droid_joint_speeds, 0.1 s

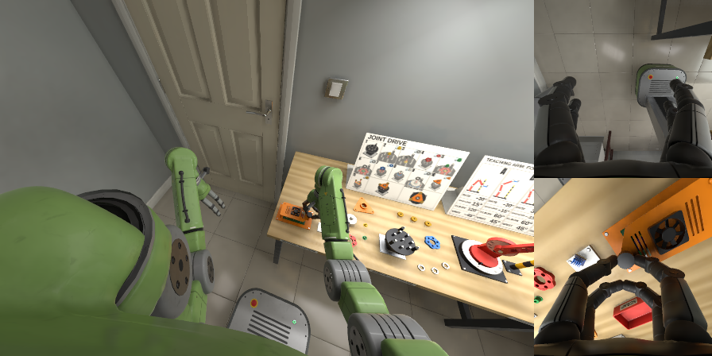R joints -19 19 14 72 130 134 87, 534 -38 61, -1 0 -100, 47 88 0, 19, tips 19 -13 149, 18 22 149, -18 5 139, -18 -6 140. L joints 36 -40 89 65 61 -149 115, 354 393 166, 0 0 -100, 0 -100 0, 126, tips 18 74 147, 18 -74 147, -18 -74 147, -18 74 147. Torso joints 738. Base. Camera 102 27 798, 58 22 -78, 35 -94 0

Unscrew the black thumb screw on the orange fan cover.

[-0.01, -0.03, 0.05, -0.01, 0.07, -0.08, -0.61, 0.97, 0.000, 0.000, 0.000, 0.000, 0.000, 0.000, 0.000, 0.000, 0.000, 0.000, 0.000, 0.000, 0.01, -0.01, 0.00, 0.01, 0.00, 0.00, -0.01, 0.00, 0.000, 0.000, 0.000, 0.000, 0.000, 0.000, 0.000, 0.000, 0.000, 0.000, 0.000, 0.000, 0.000, 0.000, 0.000, 0.00]
